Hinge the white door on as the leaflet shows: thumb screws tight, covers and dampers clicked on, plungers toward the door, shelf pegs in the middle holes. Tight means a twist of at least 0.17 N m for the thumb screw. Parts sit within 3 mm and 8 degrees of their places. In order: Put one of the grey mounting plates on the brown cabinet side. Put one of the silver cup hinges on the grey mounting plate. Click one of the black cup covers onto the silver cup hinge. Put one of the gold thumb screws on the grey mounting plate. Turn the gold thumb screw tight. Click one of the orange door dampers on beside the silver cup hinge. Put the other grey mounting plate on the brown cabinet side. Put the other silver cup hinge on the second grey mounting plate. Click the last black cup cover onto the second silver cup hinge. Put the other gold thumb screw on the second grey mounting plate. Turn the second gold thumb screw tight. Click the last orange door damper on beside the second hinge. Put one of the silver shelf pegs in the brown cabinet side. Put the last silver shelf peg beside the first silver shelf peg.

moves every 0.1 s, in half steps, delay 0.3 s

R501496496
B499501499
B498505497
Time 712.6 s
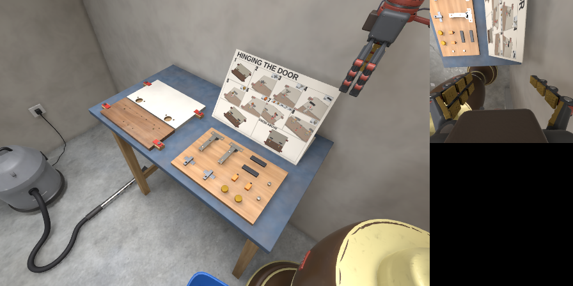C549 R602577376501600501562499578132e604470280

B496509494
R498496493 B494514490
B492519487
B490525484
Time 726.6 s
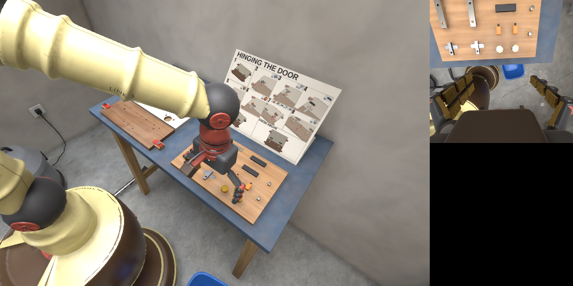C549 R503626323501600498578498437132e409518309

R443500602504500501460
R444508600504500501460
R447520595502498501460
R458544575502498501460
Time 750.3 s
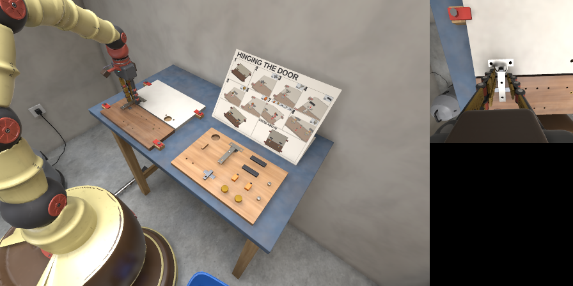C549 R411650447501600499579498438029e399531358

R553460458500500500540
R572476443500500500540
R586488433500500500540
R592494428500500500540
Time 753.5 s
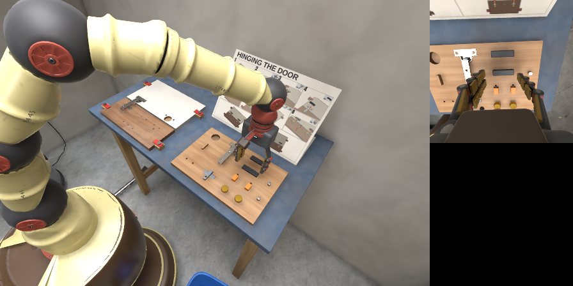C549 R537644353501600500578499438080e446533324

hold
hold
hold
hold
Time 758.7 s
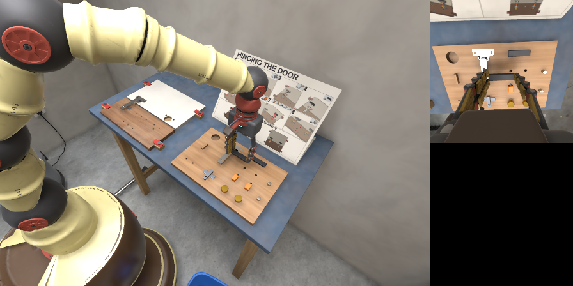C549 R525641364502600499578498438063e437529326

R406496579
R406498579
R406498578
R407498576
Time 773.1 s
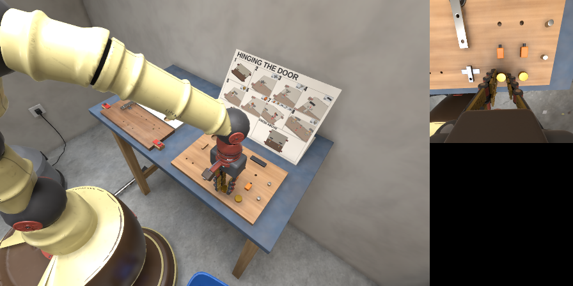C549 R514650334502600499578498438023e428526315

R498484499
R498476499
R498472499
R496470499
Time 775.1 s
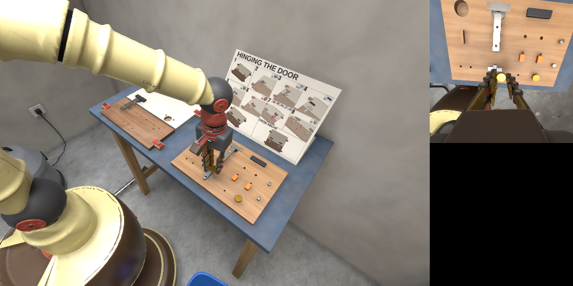C549 R503639347502600499586497449022e417522316

R419496586504486501500
R419498584504486501500
R422496582501488503500
R419498584501488503500
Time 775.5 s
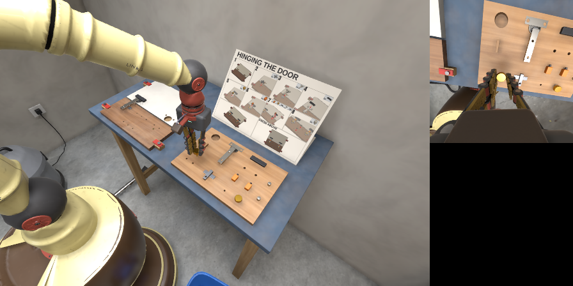C549 R487638366502600499590497457022e410521318

R417498583501486503500
R416498581504486501500
R415496576504486501500
R414496574501488503500
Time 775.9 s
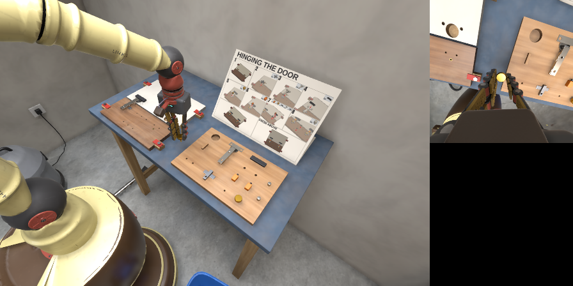C549 R471639383502600499594497466022e406521320

R412496573501488503500
R411496575501488503500
R411494570503486503500
R409494568503486503500
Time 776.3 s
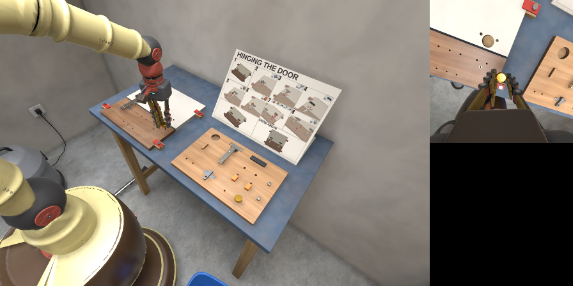C549 R454638398503600499597497474022e403521323

R408496565501486503500
R406498565501488503500
R406498565501488503500
R407498561501488503500
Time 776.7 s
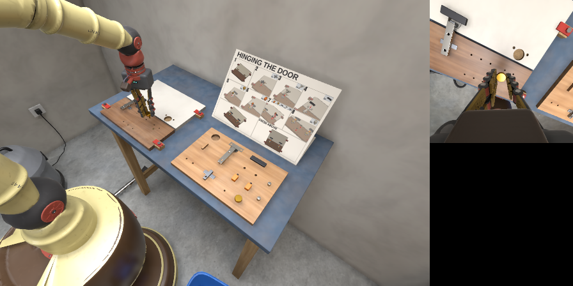C549 R436638413502600500599498484022e401521328

R412496558501486503500
R419500552501486503500
R432504544503486503500
R447508534504488501500
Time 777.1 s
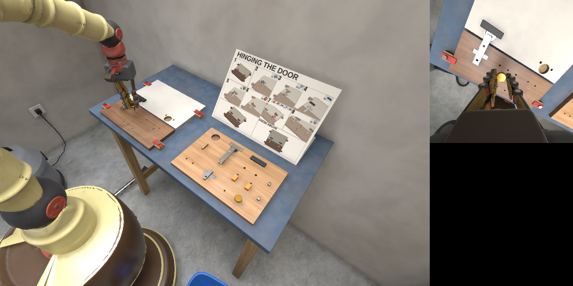C549 R417638426502600499600498493022e399523335

R466510523502492501500
R481510513
R492506504
R498500499
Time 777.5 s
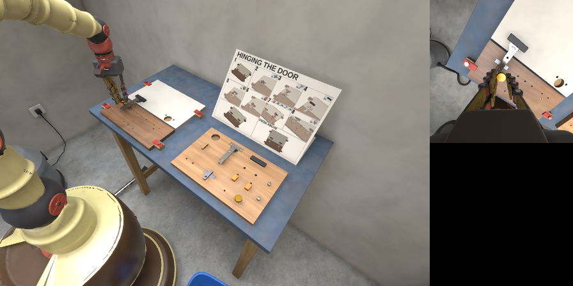C549 R404640435502600500600498502022e396525342

hold
hold
hold
hold
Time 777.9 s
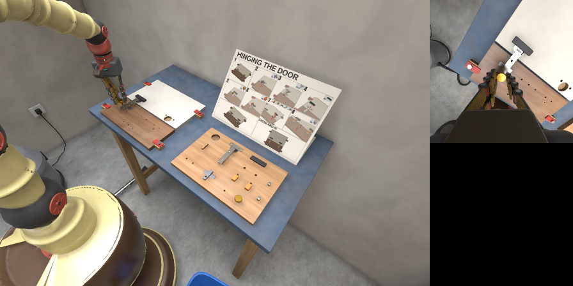C549 R402642436502600500600498502022e395525344

R503498497
hold
hold
R501496496
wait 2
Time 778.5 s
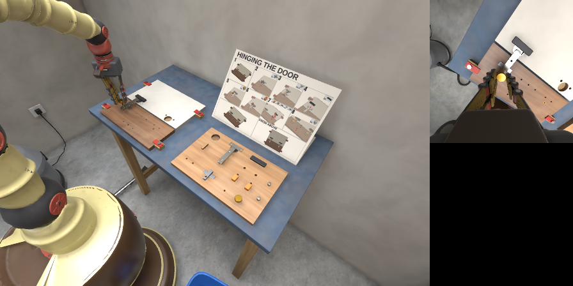C549 R403642436502600500600498502022e395526344

hold
R501498496
hold
R501500496
R501502498
R499504497
R499504497
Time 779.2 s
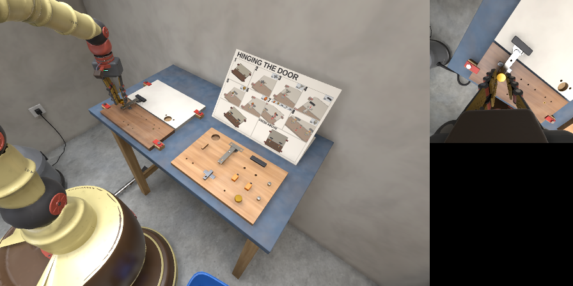C549 R403642436502600500600498502022e395525344

R499504496
R501504496
R501504496
R501506498
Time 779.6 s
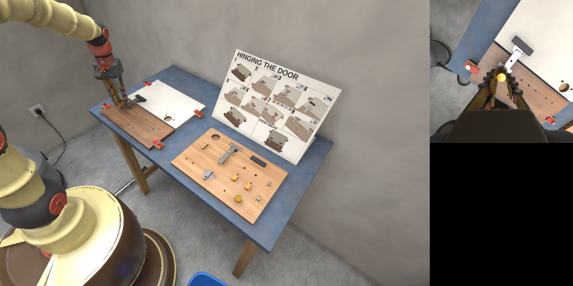C549 R403643436502600500600498502022e395526345

R501506498
R501506498
R501504498
R499504496
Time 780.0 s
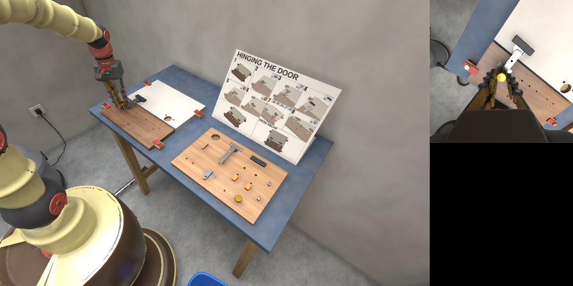C549 R403645436502600500600498502022e395526346

R501496498
hold
hold
hold
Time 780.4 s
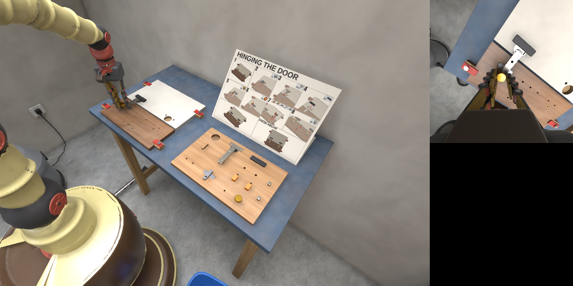C549 R403646436502600500600498502022e395527346

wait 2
R501496496502542501500
R501496496502584501500
R501496498500606500500
R501496498500608500500
R501496498500608500500
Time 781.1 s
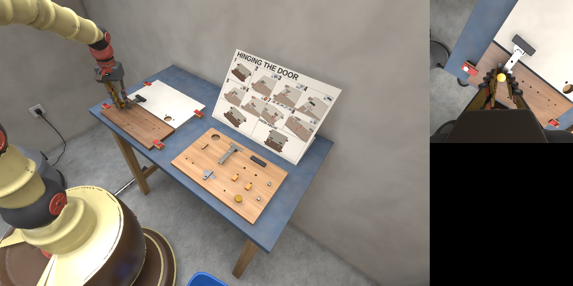C549 R403646436502600500600499493022e395527346

R501496498500608500500
R501496498500608500500
R501496498500608500500
R501496496500608500500
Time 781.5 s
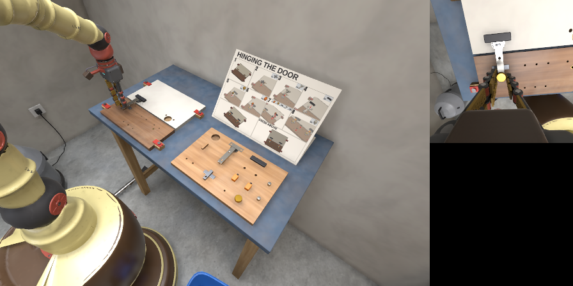C549 R401646436501600499568498427022e395527346

R503496497500608500500
R503496497500608500500
R503496497500608500500
R503496497500608500500
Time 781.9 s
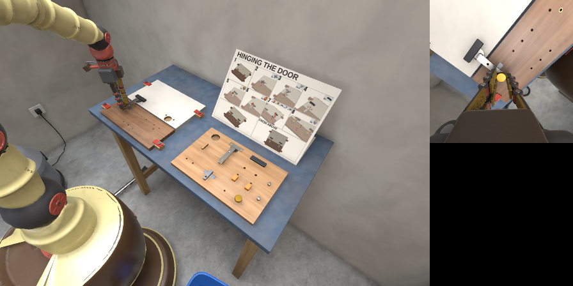C549 R401646437500600498500498400022e395527346

R503496497500608500500
R501496496500608500500
R501496496498600499514
R501496496498566499511
